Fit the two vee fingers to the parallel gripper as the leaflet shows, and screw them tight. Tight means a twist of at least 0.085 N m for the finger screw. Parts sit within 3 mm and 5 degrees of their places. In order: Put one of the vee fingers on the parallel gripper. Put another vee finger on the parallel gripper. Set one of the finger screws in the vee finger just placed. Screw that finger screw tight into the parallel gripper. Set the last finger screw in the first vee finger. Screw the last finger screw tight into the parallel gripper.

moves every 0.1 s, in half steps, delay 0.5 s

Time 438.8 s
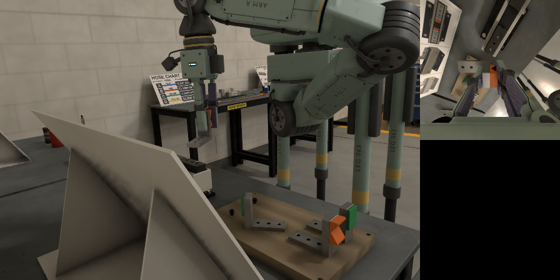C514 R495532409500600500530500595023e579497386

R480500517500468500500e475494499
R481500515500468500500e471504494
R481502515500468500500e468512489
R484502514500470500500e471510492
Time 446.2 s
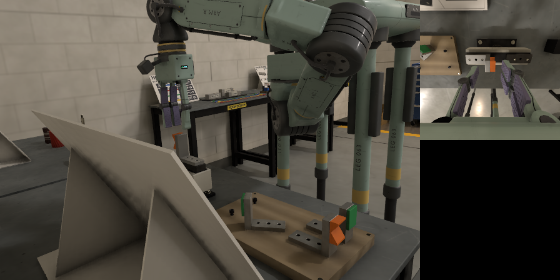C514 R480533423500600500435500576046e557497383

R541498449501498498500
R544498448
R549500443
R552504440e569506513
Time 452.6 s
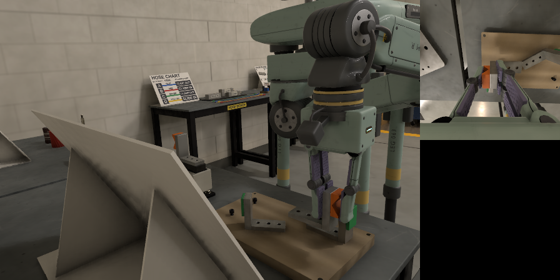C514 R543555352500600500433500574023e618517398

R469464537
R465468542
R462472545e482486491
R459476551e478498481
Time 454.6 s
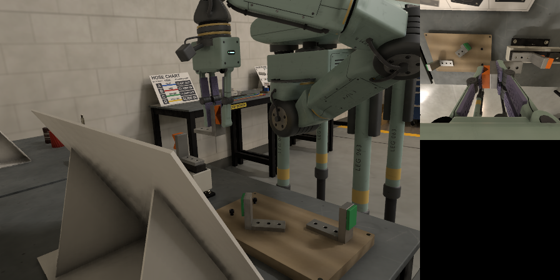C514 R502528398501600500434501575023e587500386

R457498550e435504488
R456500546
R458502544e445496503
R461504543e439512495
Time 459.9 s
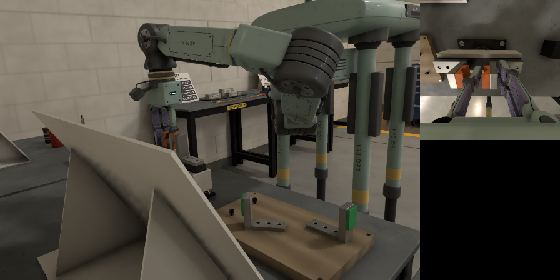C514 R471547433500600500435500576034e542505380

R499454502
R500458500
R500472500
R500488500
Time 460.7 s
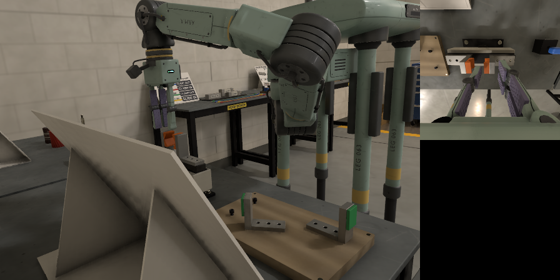C514 R471534434500600500435500576034e541499383

R523496469500482500500
R529496463500478500493
R534496455500476500500
R540496449500476500500
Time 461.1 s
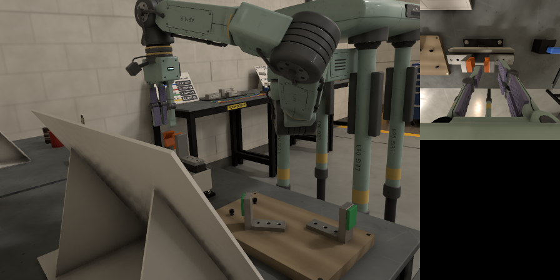C514 R471533433500600500435500576034e541499384

R546498442500474500500e563516489
R549500439500472500497
R548508435501472498500
R551516431501472498500
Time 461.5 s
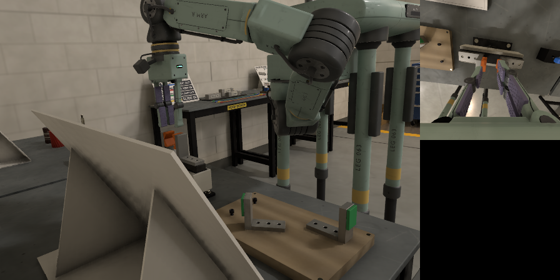C514 R477532425500600500422500563030e552499382

R550526433500474500500
R550534435498474499500
R546542440498474499500
R541548445498476499496e560522509
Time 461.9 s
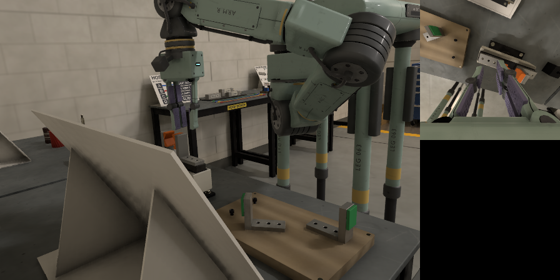C514 R488532411500600500411500546027e567502381

R537556450500478500500
R530560459500478500495
R520562473498482499500
R514562481498486499500
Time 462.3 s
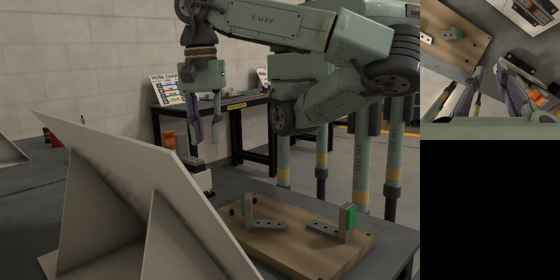C514 R499539397500600500404500527027e582508381

R510558488500492500500
R506552493
R502542499500500500503
R500530500
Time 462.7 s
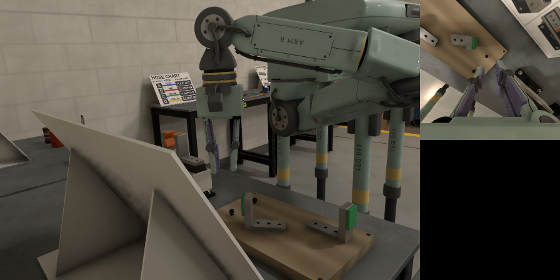C514 R505551389500600500401500513022e591513382

R502516499500500500496
R501504498
R500500500
hold
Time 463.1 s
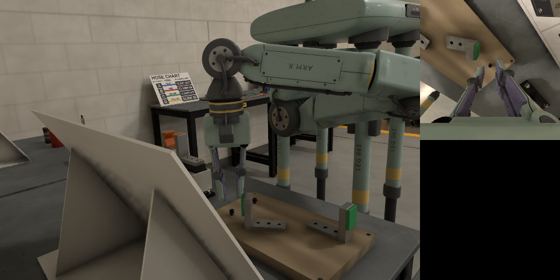C514 R507563387500600500400500508022e595519382

hold
hold
R499504502
R499508504
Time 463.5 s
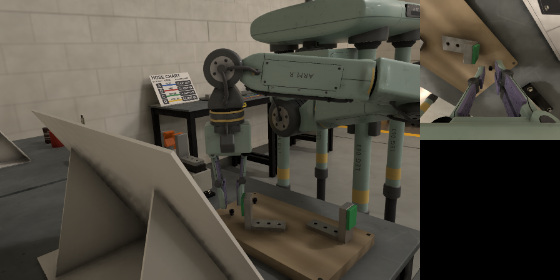C514 R507566387500600500400500508020e596521382

R501512504
R501514504
R499516504
R499514502
R500512500
R501508498
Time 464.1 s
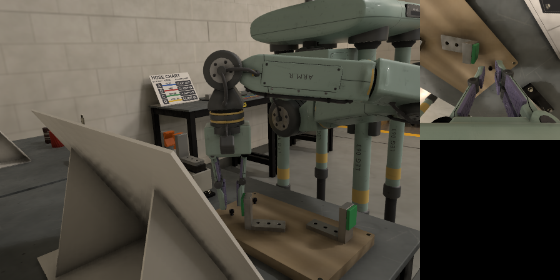C514 R507567387500600500400500508020e596521382

hold
hold
R500500500498500499480
hold
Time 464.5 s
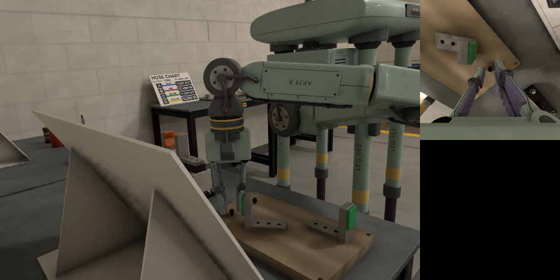C514 R507570388500600500400500508020e596522381

R500500500500500500500
hold
hold
hold
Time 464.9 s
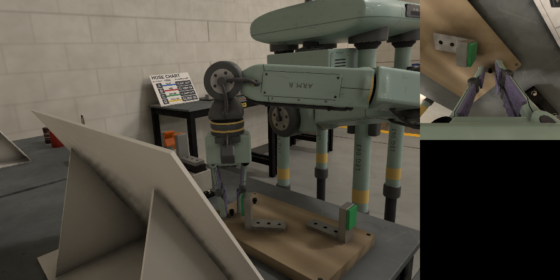C514 R507571387500600500400500508020e596523381

hold
hold
hold
hold
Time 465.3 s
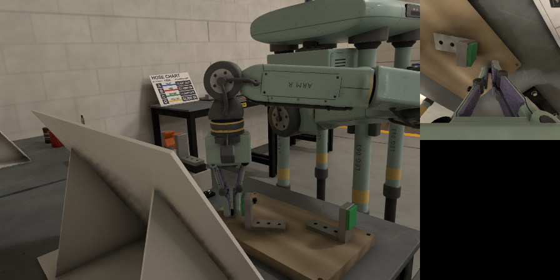C514 R507571387500600499400500508005e596523381

R500492500
R500484500
R500478500
R500476500
R500470500
R499464502
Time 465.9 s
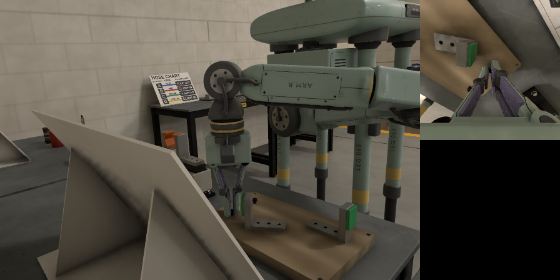C514 R507571387500600499400500508005e596523381

R499460502
R497458503
R495454505
R493452509
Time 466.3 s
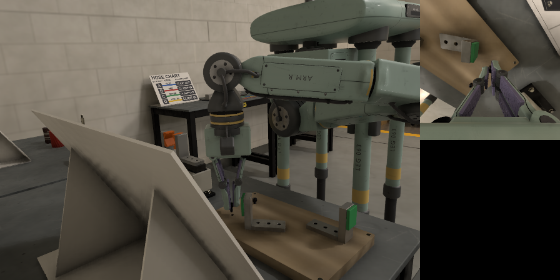C514 R507567387500600499400500508005e596521382

R490452512
R487450515
R484448520
R480450526
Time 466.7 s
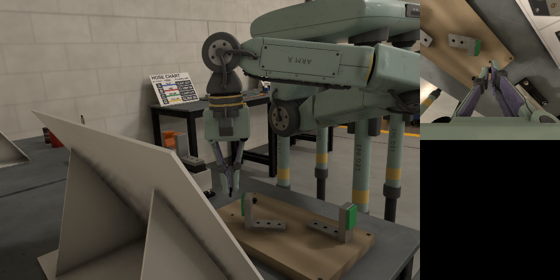C514 R506558388500600499400500508005e595516383

R477452531
R473454536
R470458539e460472501
R467462543
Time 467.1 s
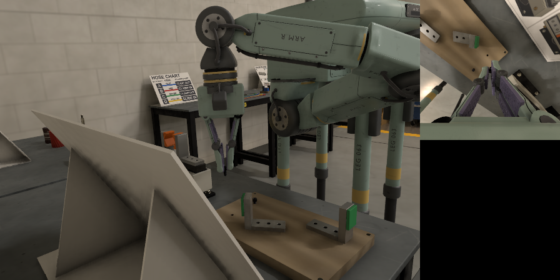C514 R504547390500600499400500508005e591510383

R465468544
R462474547
R461482549502500501500e450482500
R461488549e441502489
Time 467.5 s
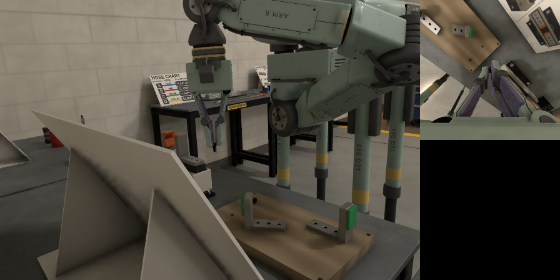C514 R499536397500600499400500508005e585502385

R458492552
R458494552e437500495
R462494552e432508491
R461496549
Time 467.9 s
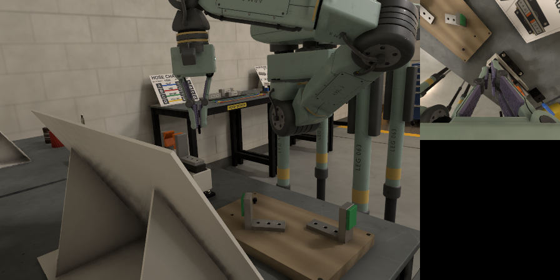C514 R491529408500600499400500508005e572494386

R462500547e442496506
R463502548e435512500
R464504546
R465506544e447500510
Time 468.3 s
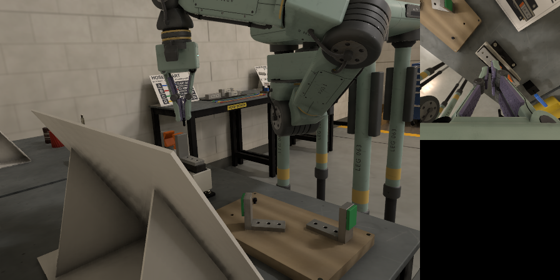C514 R483527418500600500400500508004e562494385

R468508541e446510506
R470514539e445520503
R475524530
R483530522
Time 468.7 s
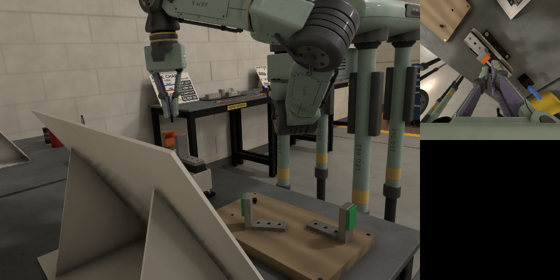C514 R475527429500600500400500508004e548495385

R490534512
R496536507e492518491
R497532503
R500528500
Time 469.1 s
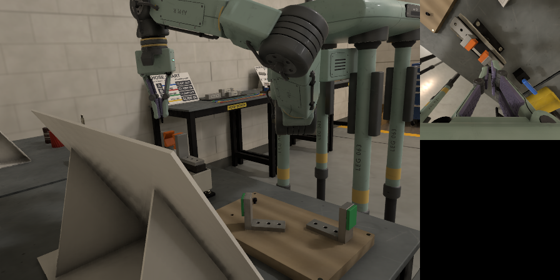C514 R467529438500600500400500508004e536496387

R501522498
R500518500
R500510500
hold
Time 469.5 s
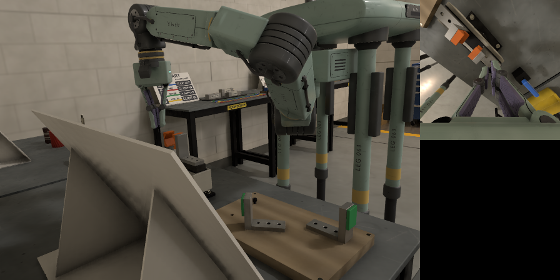C514 R465536441500600500400500508004e532499386

R500500500
hold
hold
R500504500
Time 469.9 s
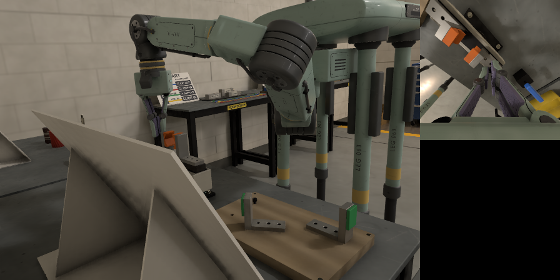C514 R465541441500600500400500508004e532501385

R500510500
R500512500
R500510500
R500510500
R500512500
R500512500
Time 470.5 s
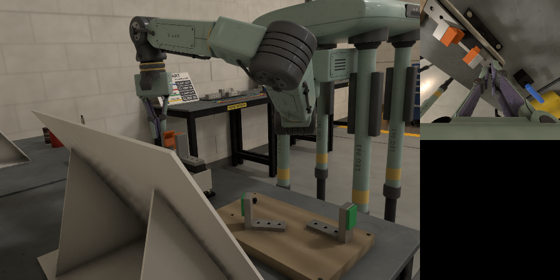C514 R465542441500600500400500508004e532501385

R500510500
R500508500
R500506500
R500506500
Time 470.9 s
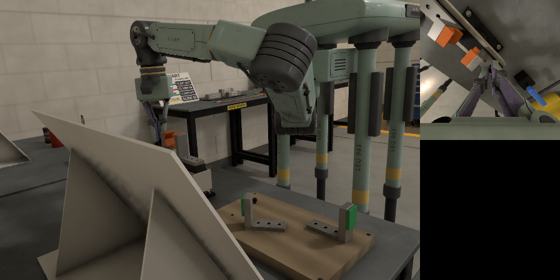C514 R465545441500600500400500508004e532503384

R500506500
R500506500
R500506500
R500506500
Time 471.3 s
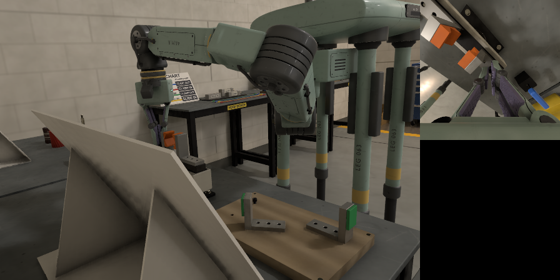C514 R465547441500600500400500508004e532503384

R500504500
R500504500
hold
R500500500
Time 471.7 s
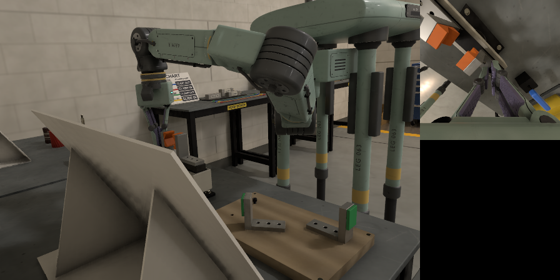C514 R465548441500600500400500508004e532504384

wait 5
R500500500500506500500
R501502498500524500500
R501502498500542500500
R501502498500554500500
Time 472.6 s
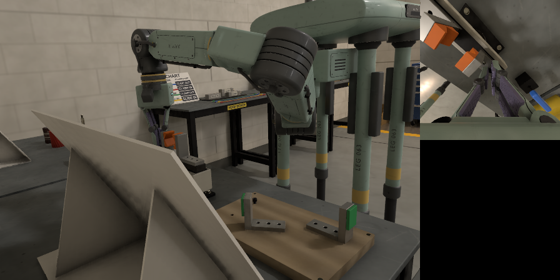C514 R465549441500600500400500508004e532504384

R501502498500562500500
R501502498500568500500
R501502498500570500500
R499502498500576500500
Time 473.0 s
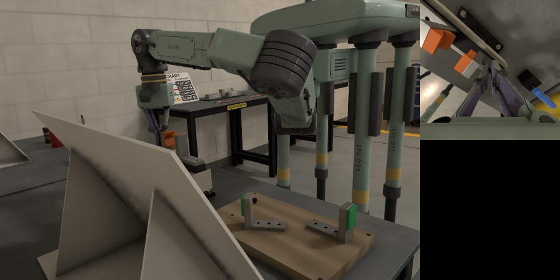C514 R465549441500600500403500525004e531506383

R499502498500576500500
R499502498500578500500
R499502498500580500500
R498502499500580500500
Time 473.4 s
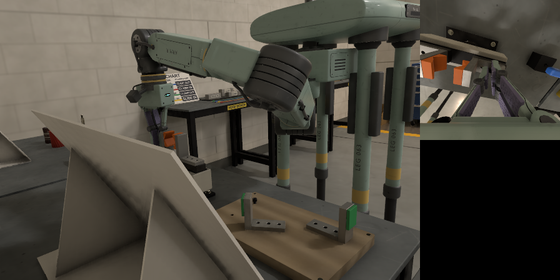C514 R464549441500600500422500563004e529511382

R498502499500576500500
R498502499500574500500
R498502499500570500500
R498502499500566500500
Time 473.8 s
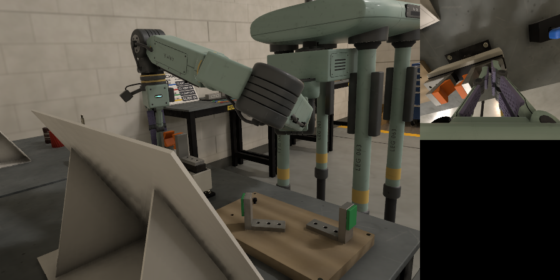C514 R464549441500600500470500595004e525518381

R498502499500562500500
R498502499500556500500
R500502500499544502500
R500502500499524502500
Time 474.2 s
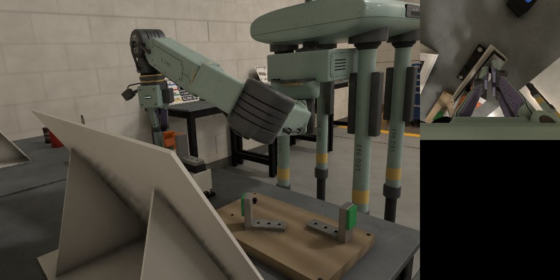C514 R464549441500600501532499595004e520525381

R500502500500508500500
hold
hold
R500502500500498500514
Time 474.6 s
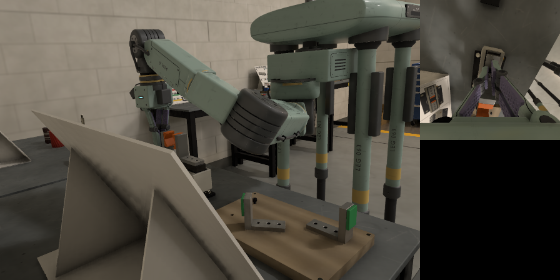C514 R464549441500600500568500573004e518529382

R500502500500498500508
hold
hold
R500500500500490500500e513476498
R500500500500462500500e543426496
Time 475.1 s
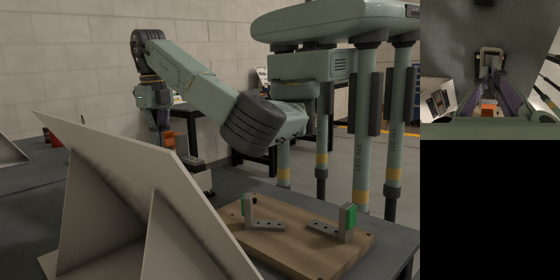C514 R464549441500600500571500571004e518529382

R502498499500436500500e568384501
R502498499500418500500e560398509
R501500498500408500500e535442508
R501500498502402501500
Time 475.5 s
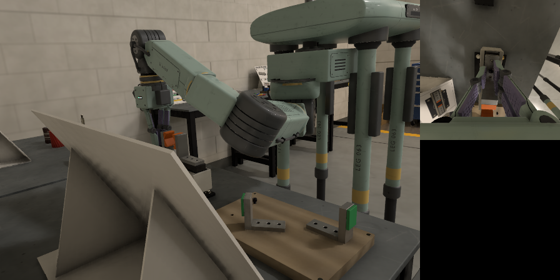C514 R464549441500600500569500572014e519528381

R502500501502400501500e524462509
R504498501500396500500e513480506
R502498501500394500500e500500500
R500500500500396500500e501502498
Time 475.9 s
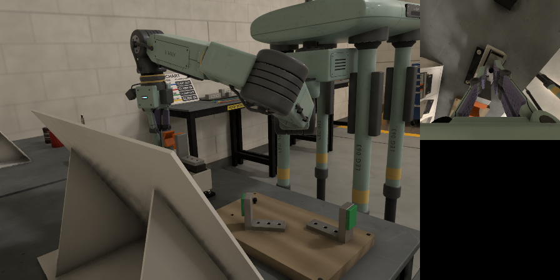C514 R464549441500600500534500594014e528510382

R501500502500396500500e504494501
R501500502500404500500e502498501
R500500500500408500500e500502500
R500502500500414500500e493512496
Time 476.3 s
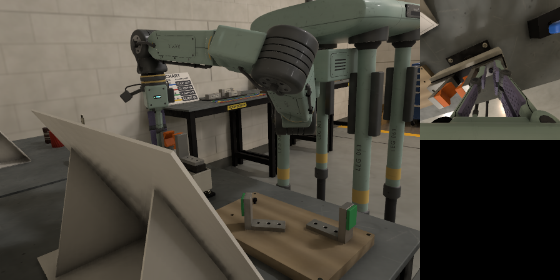C514 R464549441500600500460500592014e533503384

R500500500500430500500e496506499
R499500502500462500500
hold
hold
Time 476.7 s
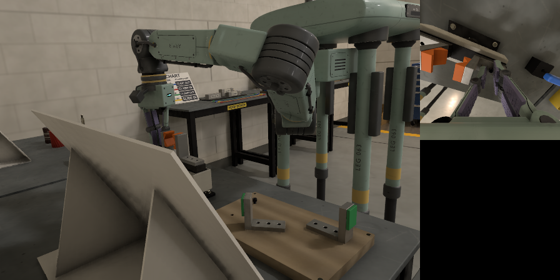C514 R465549441500600500408500539014e533503384

R500500500500500500486
hold
hold
hold
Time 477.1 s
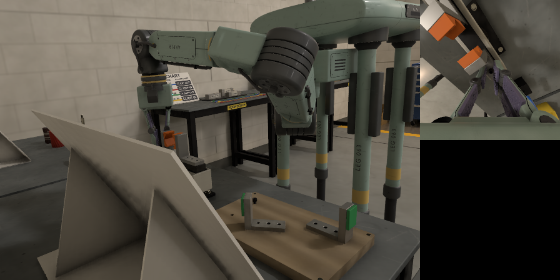C514 R465549441500600500400500491014e533504384

hold
hold
hold
hold
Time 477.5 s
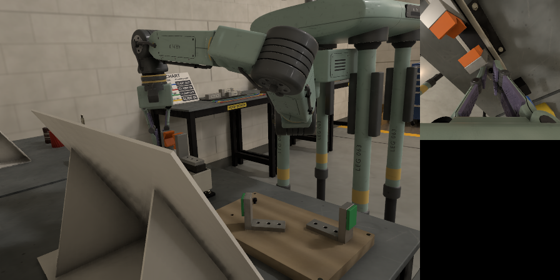C514 R465549441500600500401500490008e533504384

R501500498500532500500
R501500498500566500500
R501500498500582500500
R499500498500588500500e476546489
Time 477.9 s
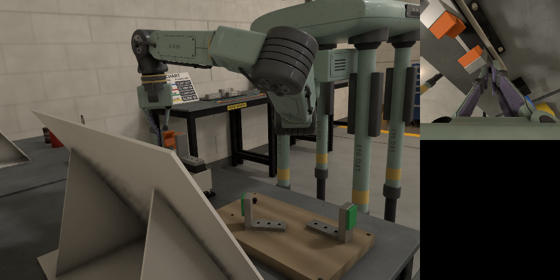C514 R465549441500600500400500490005e533504384

R499502498500594500500e487524494
R499502498500598500500e498504499
R499500498500604500500e502498501
R499500498500604500500e504496501
